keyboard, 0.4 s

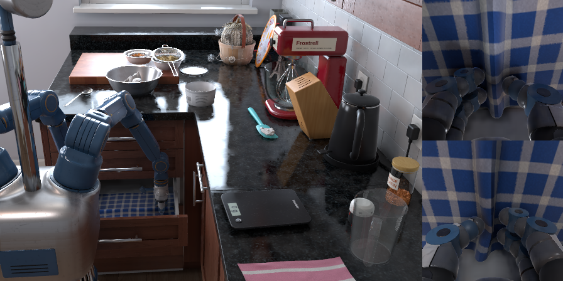R -183 1167 1732, 0 100 0, -11 0 99, 16, tips 0 -21 116, 16 17 118, -15 17 118. L -536 1167 1691, 0 100 0, 11 0 -99, 19, tips 0 23 116, 15 -19 117, -15 -19 117. Camera 1664, 1 44 90, 100 -3 0

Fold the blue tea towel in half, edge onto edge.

R> x16 thumb 0 6 0 index -1 -7 2 middle 0 -7 2 L> x13 thumb 0 -5 0 index 0 5 2 middle 0 5 3
